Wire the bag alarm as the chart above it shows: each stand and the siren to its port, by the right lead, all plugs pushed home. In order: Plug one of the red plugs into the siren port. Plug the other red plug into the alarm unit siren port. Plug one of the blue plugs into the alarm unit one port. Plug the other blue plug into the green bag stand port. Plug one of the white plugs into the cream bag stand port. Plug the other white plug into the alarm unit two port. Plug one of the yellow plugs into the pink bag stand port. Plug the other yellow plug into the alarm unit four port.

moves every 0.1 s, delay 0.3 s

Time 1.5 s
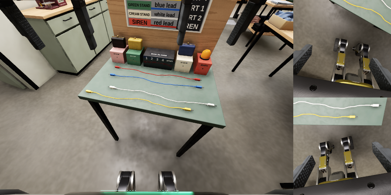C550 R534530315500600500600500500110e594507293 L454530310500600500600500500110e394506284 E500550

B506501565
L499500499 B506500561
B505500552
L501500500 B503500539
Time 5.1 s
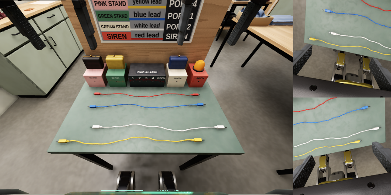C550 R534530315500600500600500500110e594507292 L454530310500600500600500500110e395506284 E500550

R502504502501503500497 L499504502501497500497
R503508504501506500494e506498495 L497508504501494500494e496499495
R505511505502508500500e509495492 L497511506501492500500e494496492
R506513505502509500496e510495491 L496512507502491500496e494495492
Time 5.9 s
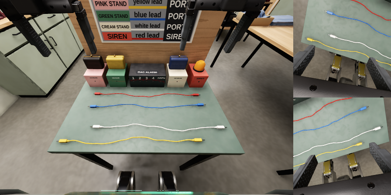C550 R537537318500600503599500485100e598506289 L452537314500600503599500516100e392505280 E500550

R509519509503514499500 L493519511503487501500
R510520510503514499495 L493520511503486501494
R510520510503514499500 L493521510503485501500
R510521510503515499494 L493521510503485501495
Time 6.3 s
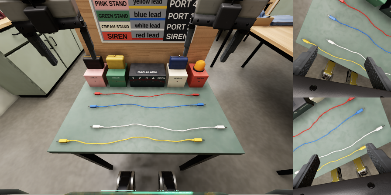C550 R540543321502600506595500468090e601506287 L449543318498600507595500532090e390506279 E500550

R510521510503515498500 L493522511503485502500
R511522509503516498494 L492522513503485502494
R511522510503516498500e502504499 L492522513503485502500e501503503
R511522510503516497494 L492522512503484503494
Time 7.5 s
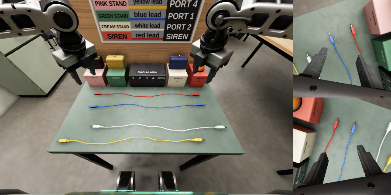C550 R554572334520597511549500413056e603516288 L439572333480597511550500587056e391515284 E500550

R509519507501513497500 L493519509501486503500
R508518507501513497496 L493518508501487503496e507504507
R508516507501512497500 L493517508501488502500
R508516506501511498497 L493515508501489502497
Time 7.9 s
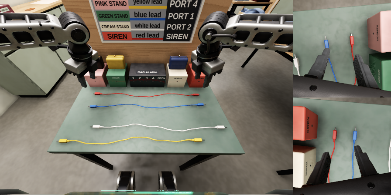C550 R560582338527596507526500403046e601521291 L435582338472596508527500596046e395519288 E500550

R507514505501510498500 L495515507500490502500
R506512504500509498497 L497514506500491502497
R506511504500508498500 L497512504500492502500
R505510503500507498500 L497509504500493502500
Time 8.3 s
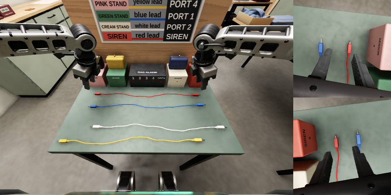C550 R563590341532595503509500400039e599524293 L432590341468595503510500600039e398522291 E500550

R502505502500504499500 L498505502
R501501501
hold
hold
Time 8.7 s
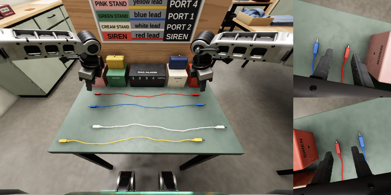C550 R565593342534594499499500400036e597526294 L431594343466594500500501600036e401524293 E500550

R501506502 L500505502
R502512504 L499512504
R502517504 L499516505501500500500
R502519504 L499517504
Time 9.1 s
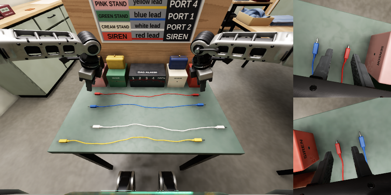C550 R565594343534594500499500400036e597527294 L431595343466594500500500600036e401525294 E500550

R503519503 L499518503
R503519503 L499518503e504506503
R502518502 L499517502
R500516501 L500516500
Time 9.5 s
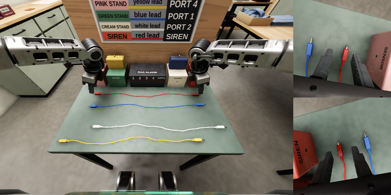C550 R566602344534594499499500400036e596531295 L431602345466594500500500600036e402528295 E500550

R500513500 L501514500
R500510501 L500511500
R500508501 L500508500
R500507500 L501506500
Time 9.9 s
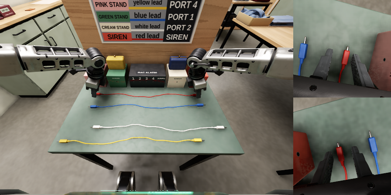C550 R567610345534594499499500400036e595534296 L430610346466594500500500600036e404532296 E500550

R500504500
L500501500
hold
hold
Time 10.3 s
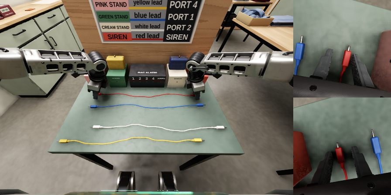C550 R567613345534594499499500400036e594536296 L431612345466594501500499600036e404533296 E500550

R500500500500499501494 L500501500500500500494
R500500500500499500484 L500503500500500500484
R500500500500500500500
hold
R500501500500500500492 L499501500500500500492
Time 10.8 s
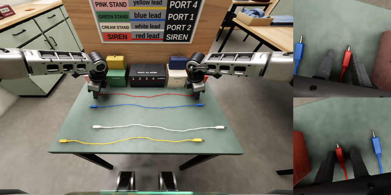C550 R567613345534594500499500400020e594536296 L431613346466594501500499600020e404534296 E500550

hold
hold
R500500500500500500494 L500501500500500500488
R500500500500500500494
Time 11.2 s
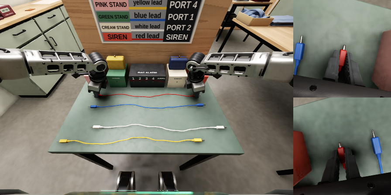C550 R567613345534594500499500400012e594536296 L431613346466594501500500600012e404534296 E500550

R500500500500500500494
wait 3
R500499500500498500500 L501499500
R499496500500496500500 L502497500
R499494500500495500500 L504495499
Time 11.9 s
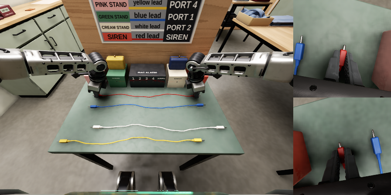C550 R567613345534594500499500400011e594536296 L431613345466594500500500600011e404534296 E500550

R500493499500494500500 L505494498
R500493498500493500500 L505494498500501500500
R500493498500493500500 L505494498
R499493499500492500500 L506493499500501500500
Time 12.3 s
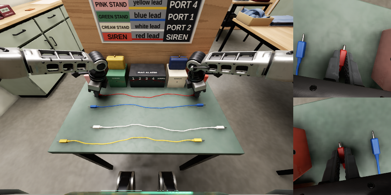C550 R566611345534594503507500400011e596534295 L432611345466594501500499600011e404533296 E500550

R499493499500490500500 L507493499500502500500
R500493499500489500500 L507494499
R500494500500489500500 L507495499500502500500
R500495500500488500500 L507496499
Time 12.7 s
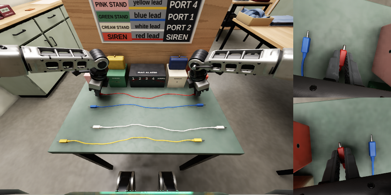C550 R566607344533594507520500402011e598532294 L435608344466594501503499600011e405532296 E500550

R500496500500487500500 L508496499500502500500e503495503
R501496500500485500500e506493495 L509496499500503500500e502496502
R501496500500484500500 L508496499500503500500
R501495500500484500500 L508496499499504500500
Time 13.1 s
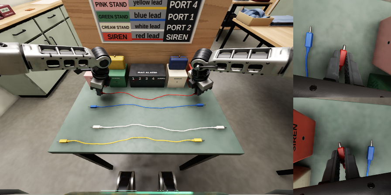C550 R566605344531594513538500407011e601531292 L438606344466594502505499600011e406530297 E500550

R502496500500483500500 L509496499499504500500
R502497501500483500500 L509497499500504500500
R502498501500483500500 L509497499500505500500
R502498500500482500500 L509497499500505499500
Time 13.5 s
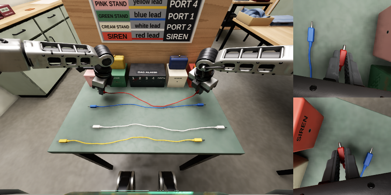C550 R567603344527594521560500420011e604528289 L442604343466594504511500599011e408529298 E500550

R502498500500483500500 L509498499500505499500
R501498501500484500500e504498495 L508498500500506500500e504495502
R501499502500484500500 L508498501500506500500
R501500501500485500500 L508498501500506500500
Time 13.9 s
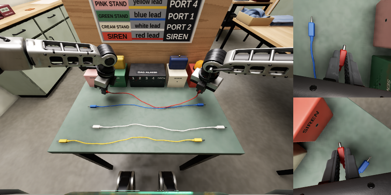C550 R568602344521594527579500439011e608527285 L446603343467594506518500598011e409529299 E500550

R501500501500486500500 L509498500500506500500
R501500502500486500500 L508498500500506500500
R501500502500486500500 L508498501500506500500
R501501502500487500500 L508498501500506500500
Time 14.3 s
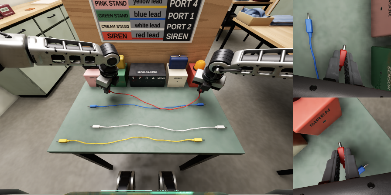C550 R568601345514594531591500459011e611526282 L449601343467594509528500596011e411527300 E500550

R501501503500488500500 L508499501500506500500
R501501503500489500500 L507500501500506500500
R500500502500490500500 L506500500500506500500
R500500502500491500500 L506500500500505500500
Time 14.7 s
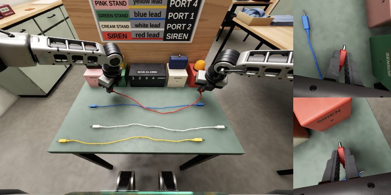C550 R568601346507594534598500479011e613527279 L453601344468594512536500593011e412527300 E500550

R500500502500492500500 L506499501500505500500
R500501501500493500500 L505499501500505500500
R500500501500494500500 L504499501500504500500
R501500501500496500500 L503500501
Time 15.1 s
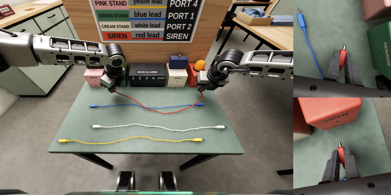C550 R569602347502594534600500493011e614527278 L455601344469594515544500590011e413526301 E500550

hold
R500500500
hold
hold
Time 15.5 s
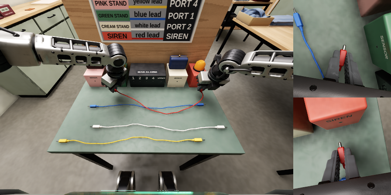C550 R569602347500594534600500499011e615527278 L457600344470594516547500588011e414526301 E500550

hold
R501500503
R503499506
R504499508
R504499509
R504499510
R503500510
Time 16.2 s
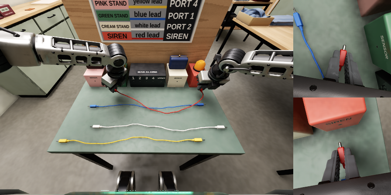C550 R569601349500594534600500499011e614527278 L457601344470594516547500588011e414526301 E500550

R501500509
R501500507
hold
R500500501
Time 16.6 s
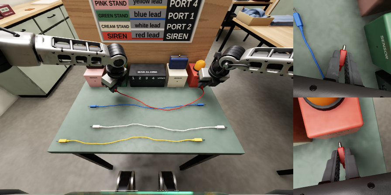C550 R571601353500594534600500499011e613527280 L457601344470594516547500588011e414526301 E500550

hold
hold
hold
R500500501
R500500502
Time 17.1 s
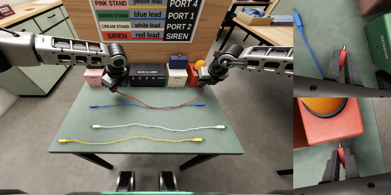C550 R571601355500594534600500499011e612527281 L457601344470594516547500588011e414526301 E500550

R500500503
R500500503
R500500503
R500499503
R500499504
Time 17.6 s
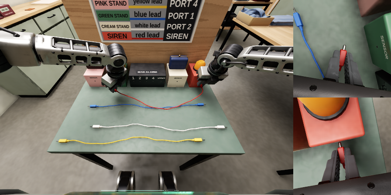C550 R571601356500594534600500499011e611527282 L457601344470594516547500588011e414526301 E500550

hold
hold
hold
R500499503
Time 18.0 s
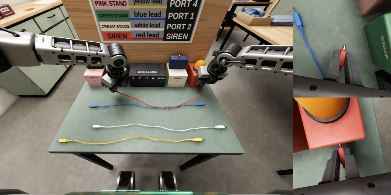C550 R571601357500594534600500499011e611528282 L457600344470594516547500588011e414527301 E500550

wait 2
R500500503
R500500504
hold
R500500504
hold
R500500504
R500499505500500500500
hold
R500500506
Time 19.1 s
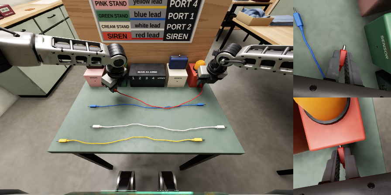C550 R571602357500594534600500499011e611528283 L457600344470594516547500588011e414527301 E500550

R500500506500500500500
R500500506
R500500506
R500500506500500501500
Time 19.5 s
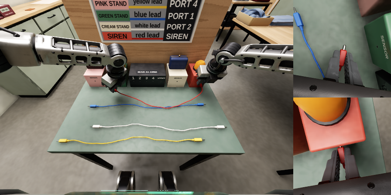C550 R571601357501595531600500499011e610528284 L457600344470594516547500588011e414527301 E500550

hold
R500500505500500500500
R500500505
R500500506500500500500
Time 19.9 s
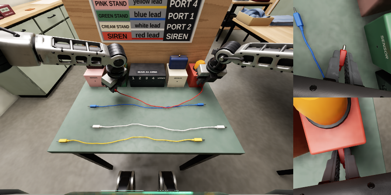C550 R571601358500595530600500499011e609528284 L457600344470594516547500588011e414527301 E500550

R500500506500500500500
R500500507
R500500507500500500500
R500501501
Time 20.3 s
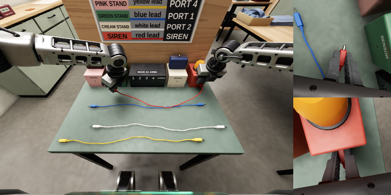C550 R571601358500596528600500499011e608528285 L457600344470594516547500588011e414527301 E500550

hold
hold
hold
hold
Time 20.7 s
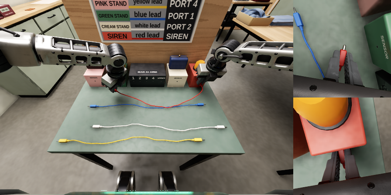C550 R571601358500596528600500499011e609528285 L457601344470594516547500588011e414526301 E500550

R500501501502500500500
R500501501503500500500
R500501500504500500500
R500501500504500500500
R500501500
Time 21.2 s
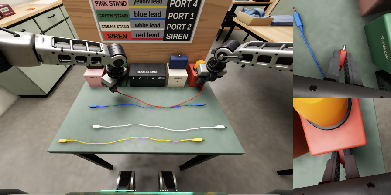C550 R571601358501595530600500499011e609528284 L457600344470594516547500588011e414527301 E500550

hold
hold
hold
hold
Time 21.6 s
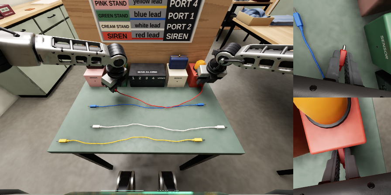C550 R571601358500594534600500499011e610528283 L457601344470594516547500588011e414526301 E500550

hold
hold
hold
hold
hold
hold
R500501499
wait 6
R500501499500500500517
hold
hold
hold
hold
R500500501
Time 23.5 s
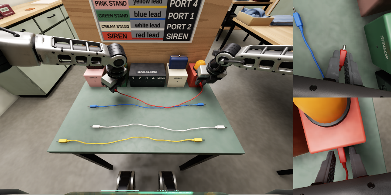C550 R571602358500594534600500499028e610528283 L457601344470594516547500588011e414526301 E500550

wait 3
R500497499
R500494498
R500493498
R500493498500501500500
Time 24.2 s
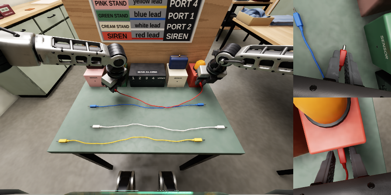C550 R571602358500594534600500499028e610528283 L457601344470594516547500588011e414526301 E500550

R500492498500502500500
R500492497500502500500
R500492496500502500500
R500493496500503500500
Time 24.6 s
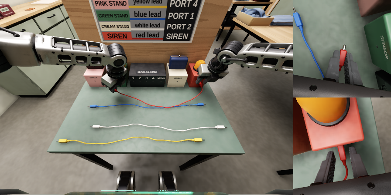C550 R571599357501594534600500498028e611527282 L457601344470594516547500588011e414526301 E500550

R500494495500503500500
R500495495500504500500
R500496495500505500500
R500497494500505500500
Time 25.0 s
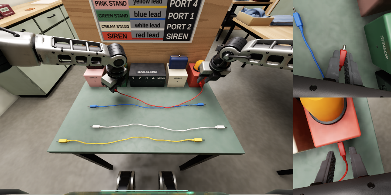C550 R571595355502594534600500494028e612525280 L457601344470594516547500588011e414526301 E500550

R499498493500507500500
R499499492500510500500
R499499491499512500500
R499499491500514500500
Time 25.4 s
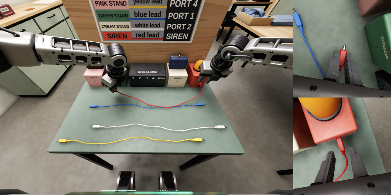C550 R571594353504594534599500488028e613525280 L457601344470594516547500588011e414526301 E500550

R498500490500515500500
R498500489500516500500
R498499489500518500500
R498499489500519500500e495496505
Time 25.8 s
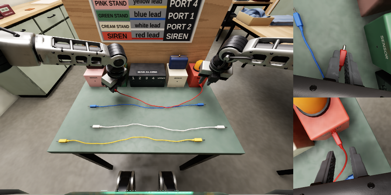C550 R571593349511594532594500467028e613524280 L457601344470594516547500588011e414526301 E500550

R498500489499518500500
R498500489499518500500
R498500490500517500500
R498500491500516500500
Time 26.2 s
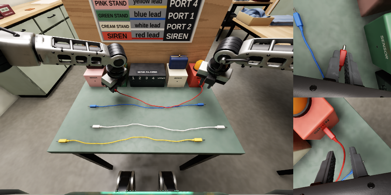C550 R570593344519594529584500446028e611523281 L457600344470594516547500588011e414526301 E500550

R499500491500515500500
R499500492500514500500
R499501493500514500500
R499501493500513500500
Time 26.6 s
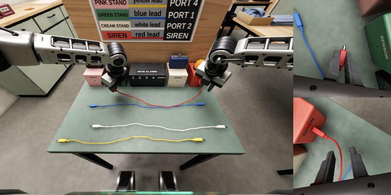C550 R569592339526594522564500424028e609523284 L457600344470594516547500588011e414526301 E500550

R499502493500512500500
R499503493500512500500
R500503494499512500500
R499503495499512500500
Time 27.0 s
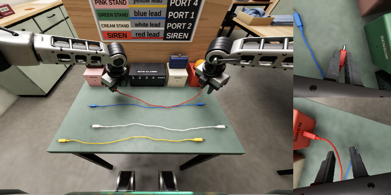C550 R569592336530594516547500412028e608523285 L457600344470594516547500588011e414526301 E500550

R499503495500511500500
R499504495500510500500
R499504495500509500500
R499503495500509500500
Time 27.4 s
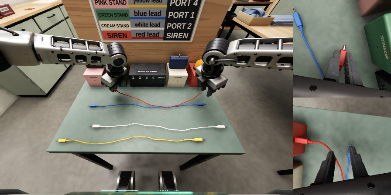C550 R568594333532594510530499405028e607524286 L457600344470594516547500588011e414526301 E500550

R499503496500509500500
R499503497500508500500
R499503497500507500500
R500503497500506500500
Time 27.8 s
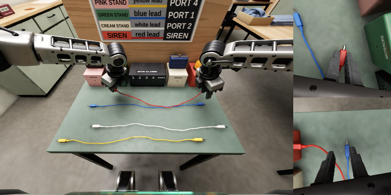C550 R568595331533594505516500401028e606525287 L457600344470594516547500588011e414526301 E500550

R500502497500505500500
R500502498500505500500
Re498498502
hold
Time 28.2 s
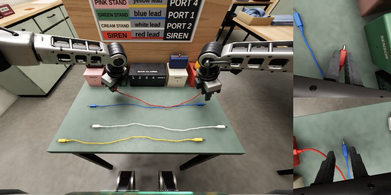C550 R568597330534594502506500400028e605526288 L457600344470594516547500588011e414526301 E500550

hold
hold
hold
R500505500
